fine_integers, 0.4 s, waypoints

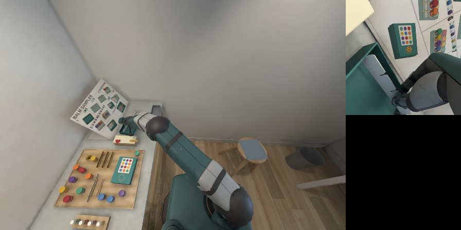R 494 638 41, 48 8 -88, 9 99 14, 0, tips 15 42 125, 17 54 126, 6 44 69. Base. Head 9 51. Camera 15 185 815, 62 10 -78, 16 -99 0
49362,63819,4057,1695,26411,1525,0,1497,4153,12493,1658,5416,12597,632,4379,6875,0,0,0,1593,8898

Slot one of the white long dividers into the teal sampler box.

49424,63817,3709,1714,26394,1515,0,1568,4656,12351,1730,4915,12444,627,4378,6948,6,0,0,1593,8898
